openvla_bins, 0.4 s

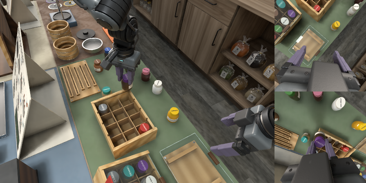R -43 -49 649, -1 64 77, 92 32 -25, 33. L 239 123 483, -37 40 84, 54 -64 54, 94. Base. Camera 1415, 1 -64 -77

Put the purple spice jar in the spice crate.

124 151 117 129 114 112 62 128 128 128 128 128 128 255 128 128 128
